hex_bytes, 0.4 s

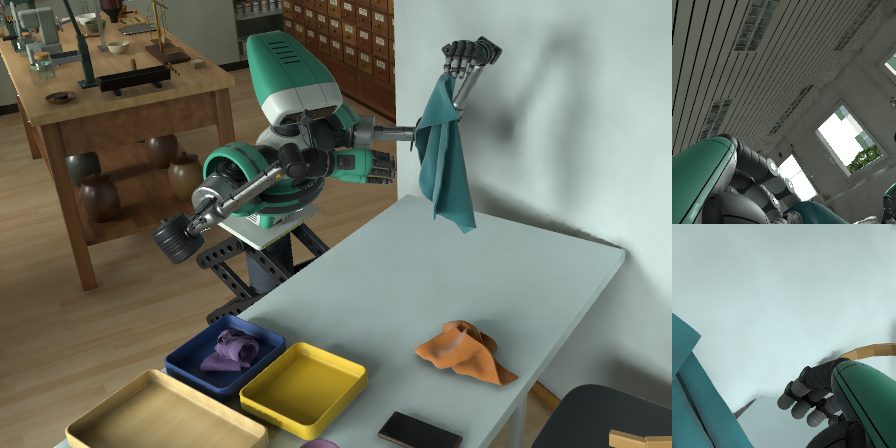R 51 684 1560, 44 53 73, 90 -21 -39, 64, tips 15 8 125, 21 86 125, 4 87 125, -13 87 122, -28 89 109. L 252 539 1746, -42 50 -76, 24 87 43, 0, tips 18 -45 123, 22 -61 127, 4 -49 122, -13 -50 122, -27 -52 109. Base. Camera 1075, -3 47 88, 100 6 0

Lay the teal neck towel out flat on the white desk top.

8F48A38267829979534E18007EF80080180F8007FF8137FF80080F80080080D80087F7FA81D7DC98C8FAFFF800800800800800800800800800800800800800800800800800800
